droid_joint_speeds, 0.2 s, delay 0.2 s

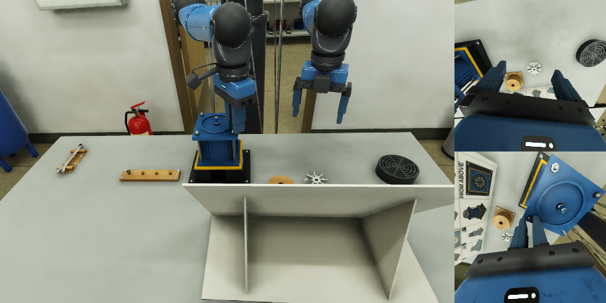R joints -24 18 83 0 -101 -101, 507 -30 172, 0 0 -100, -82 -57 0, 15. L joints -7 5 101 0 -105 -13, 460 171 169, 0 0 -100, 34 94 0, 94. Torso joints 840. Camera 1042 -4 525, -78 -7 -63, -5 100 -6

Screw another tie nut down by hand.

[0.00, 0.00, -0.05, 0.00, 0.06, -0.04, 0.84, 0.00, 0.00, 0.00, 0.00, 0.00, 0.00, 0.00, 0.000]
